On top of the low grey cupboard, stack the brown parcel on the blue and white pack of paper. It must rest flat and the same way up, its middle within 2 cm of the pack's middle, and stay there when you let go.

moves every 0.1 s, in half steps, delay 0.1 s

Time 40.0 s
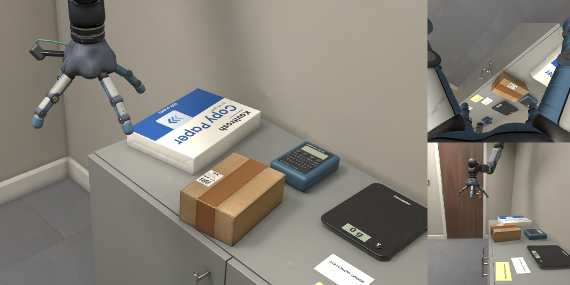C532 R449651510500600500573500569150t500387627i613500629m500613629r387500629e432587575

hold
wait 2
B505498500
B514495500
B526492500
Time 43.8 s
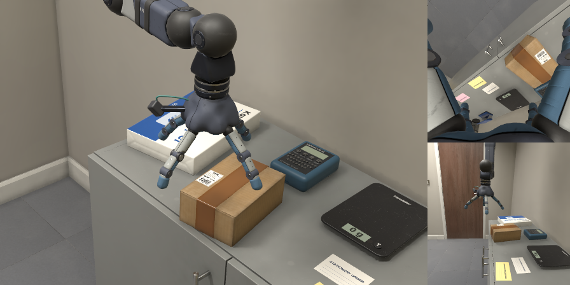C532 R506666493500600500564500577150t500387627i613500629m500613629r387500629e462603543

R539536596500494498500
R538538596500494500500
R538542594500494500500
R536548585500496500500
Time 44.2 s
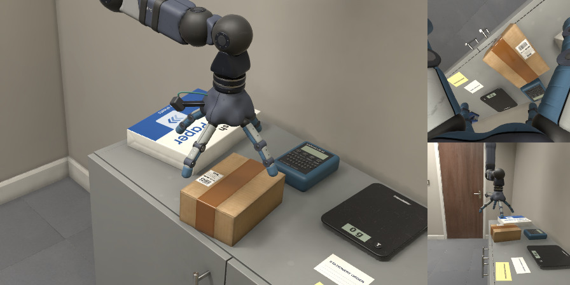C532 R514674514500600500560500580150t500387627i613500629m500613629r387500629e458604549

R532554574500496500500
R522550552
R511540527500498498500
R504524509
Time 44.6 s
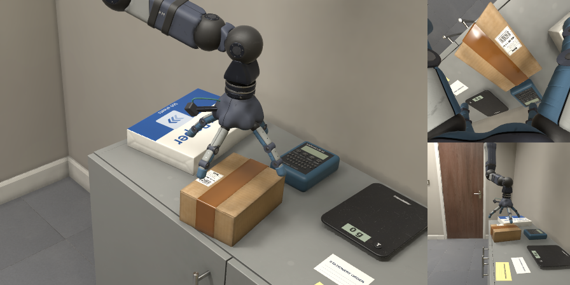C532 R519685525500600500558501581150t500387627i613500629m500613629r387500629e459604550

hold
hold
hold
hold
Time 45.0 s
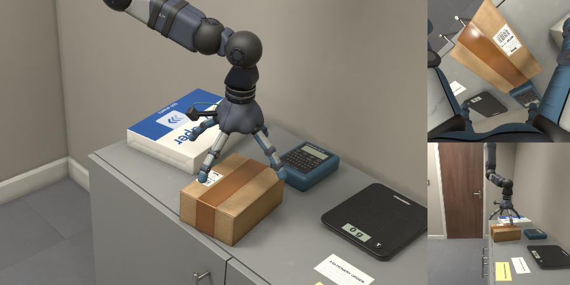C532 R519686526500600500558500581150t500387627i613500629m500613629r387500629e460604550

R502514500
R502528500
R504542499
R502552498
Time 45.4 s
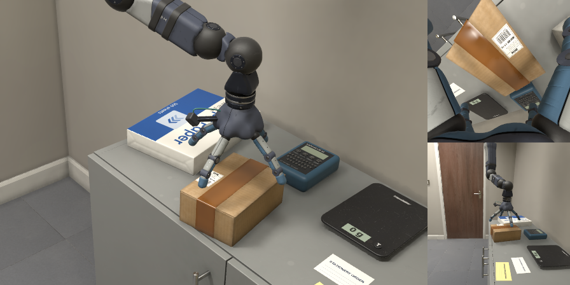C532 R519691526500600500558500581150t500387627i613500629m500613629r387500629e462604549

R502554500
R502552502
R502540502
R502526502
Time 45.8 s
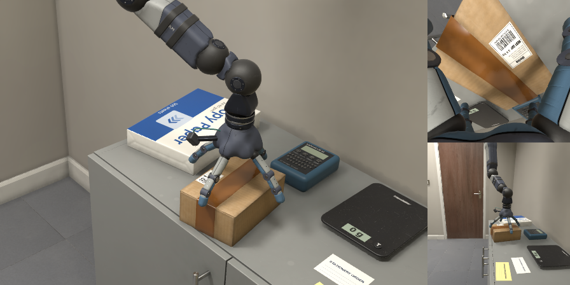C532 R520702526500600500558500581150t500387627i613500629m500613629r387500629e468603546

R500512502
hold
hold
R500500500t500504503i496500503m500496503r504500503
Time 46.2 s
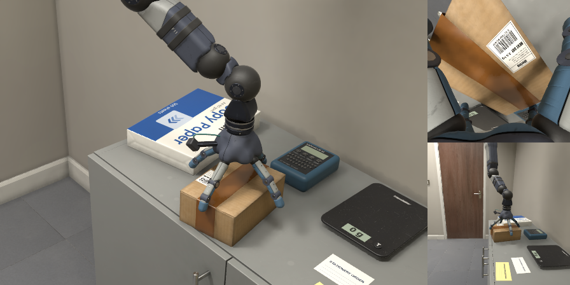C532 R520704526500600500558500581150t500387627i613500629m500613629r387500629e469602546

Rt500505504i494500503m500494503r506500503
Rt500505504i494500503m500494503r506500503
Rt500500499i494500503m500501500r506500503
Ri495500504r505500504
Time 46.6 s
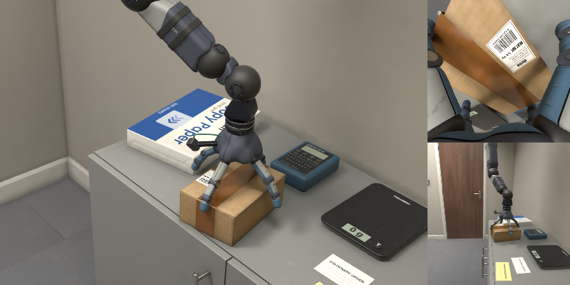C532 R520704526500600500558500581150t500390629i605500634m500609632r395500634e469602546

Ri494500504r506500504
Rm500501499
Rt500500501i494500504m500501499r506500504
hold
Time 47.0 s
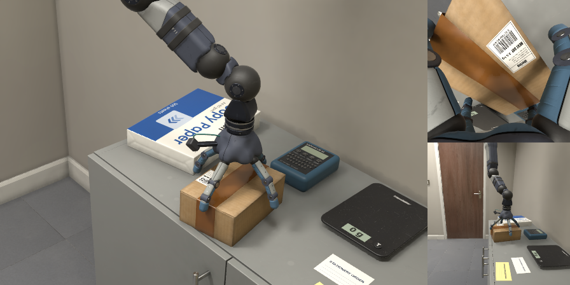C532 R520704526500600500558500581150t500390629i599500638m500612630r401500638e469602546

Ri496500503m500501499r504500503
Ri496500503r504500503
Ri496500503r504500503
Ri495500503r505500503
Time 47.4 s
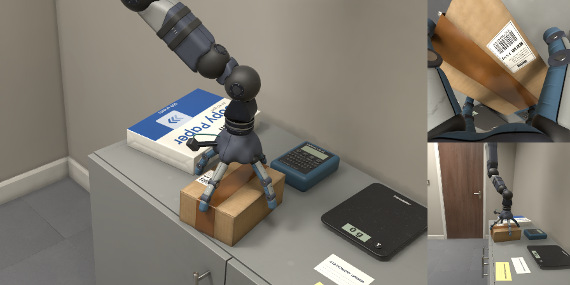C532 R520704526500600500558500581150t500390629i594500642m500613630r406500642e469602546

Ri494500503r506500503
Ri494500503r506500503
hold
Rt500499499i497500502r503500502
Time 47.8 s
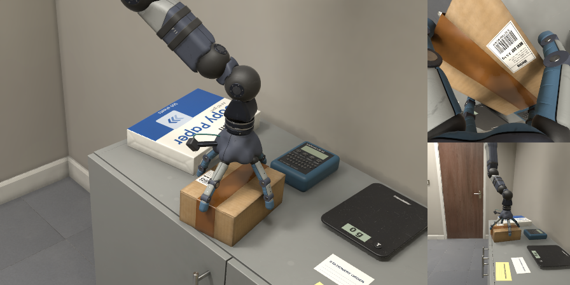C532 R520704526500600500558500581150t500390629i588500645m500612630r412500645e469602546

Ri497500501r503500501
Ri496500501r504500501
Ri496500501r504500501
Ri494500500r506500500
hold
Ri495500500r505500500
Ri495500500r505500500
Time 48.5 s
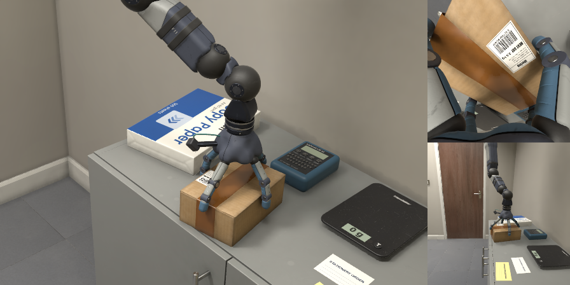C532 R520704526500600500558500581150t500389628i577500646m500612630r423500647e469602546

Ri495500500r505500500
Ri501500500r505500500
Rt500506505i486500503m500490508r514500503
Rt500517510i465500502m500473515r534500502
Rt500527513i445500497m500457519r552500497
Rt500526512i444500495m500457517r554500495
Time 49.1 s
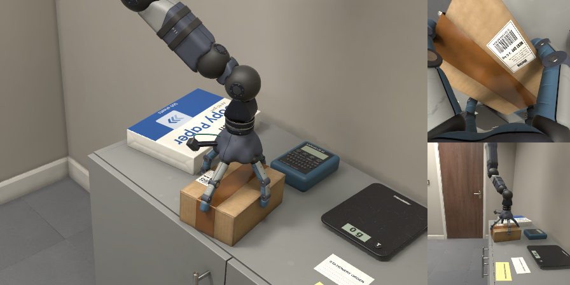C532 R520704526500600500558500581150t500393631i576500647m500607634r426500647e469602546

Rm500459517r554500495
hold
R500502500t500516509i463500501m500474513r536500501
Rt500504503i491500502m500494504r508500502
R502502502t500499500i501500500m500501500r499500500
Rt500500499
Rt500500499m500501500
Rt500500499i500500501r500500501
Rt500497498i503500501m500502499r497500501
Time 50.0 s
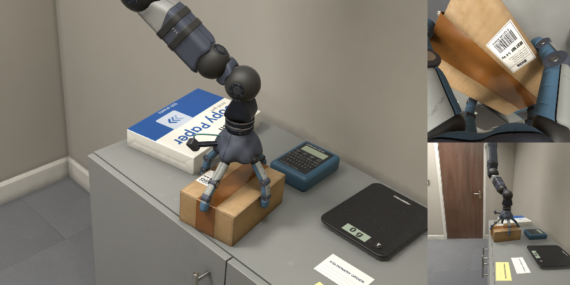C532 R520704526500600500558500581150t500389628i579499647m500611631r423499647e469602546

Rt500497498i511501499m500502498r489501500
Rt500497498i516501494m500503498r484501495
Rt500499499i519500489m500502498r481500490
Rt500502502i504500498m500500499r497500498
Rt500505505i495500503m500495503r506500503
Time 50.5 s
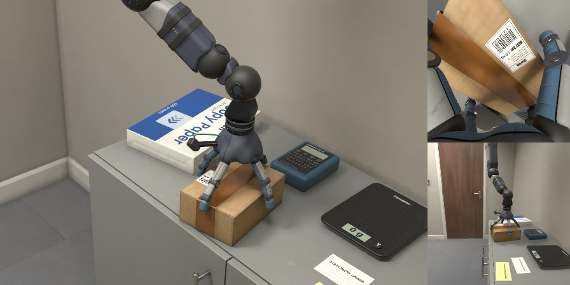C532 R520704526500600500558500581150t500388628i596500640m500614629r406500642e469602546

Rt500505505i495500503r505500503
Rt500499499i494500503m500494503r505500503
Ri495500503m500495503r504500502
Rm500501499
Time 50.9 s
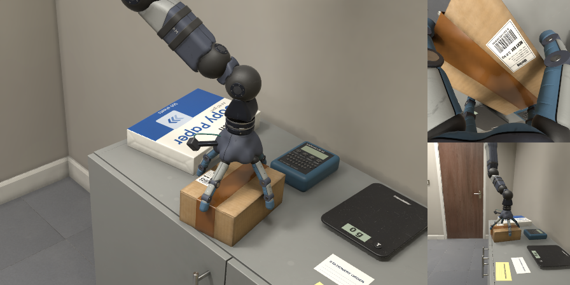C532 R520704526500600500558500581150t500388628i589500645m500607633r413500646e469602546

Rt500499499i496500502r505500501
Ri494500501r505500501
Ri494500500r505500500
Ri495500500r504500500
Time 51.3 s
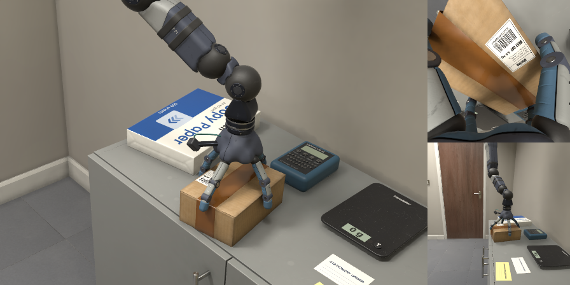C532 R520704526500600500558500581150t500387627i583500647m500609632r418500647e469602546

Ri496500500r504500499
Ri495500500r504500500
Rr504500500
Ri501500500r505500500
Rt500502501i496500501m500497502r504500501
Rt500512508i474500503m500480511r524500503
Rt500522512i454500500m500462516r544500499
Rt500526514i444500496m500454517r555500495
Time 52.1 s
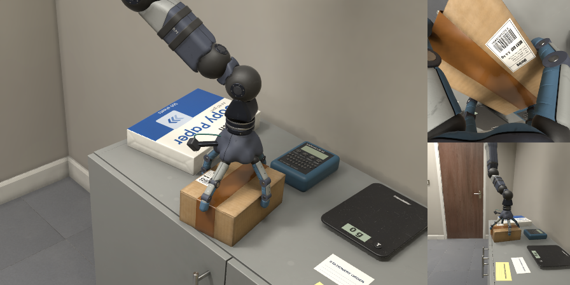C532 R520704526500600500558500581150t500391630i576500647m500605634r426500647e469602546

Rt500525513m500455516
hold
R498498500
R498494500m500457515
R500490500
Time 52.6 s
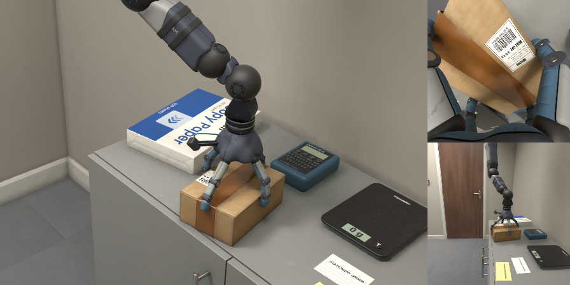C532 R520704526500600500558500581150t500391630i575500647m499604635r426500647e469603546

R500484498
R500482498500502500500t500526513m501455516
R502478498
R505474497
R509472496
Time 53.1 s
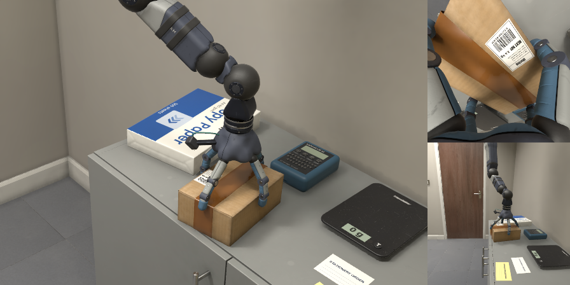C532 R519703527500600500559500581150t500391630i575500647m499604635r426499647e467603547

R513472495
R513472495
R509472498
R505452497
